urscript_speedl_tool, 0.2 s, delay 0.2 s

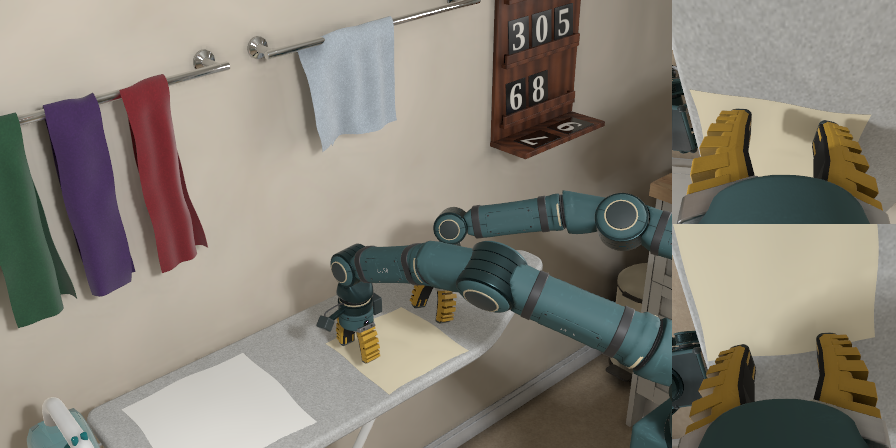R 145 1009 1481, -25 95 -18, -58 0 81, 56. L -17 1012 1363, 0 100 0, -58 0 82, 56. Camera 1940, -3 47 88, 100 6 0

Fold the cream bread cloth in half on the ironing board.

speedl(in_tool([-0.003, 0.000, 0.025, 0.00, 0.00, 0.00]), a=5) # right
rq_move(94) # right
speedl(in_tool([0.001, 0.000, 0.021, 0.00, 0.00, 0.00]), a=5) # left
rq_move(94) # left
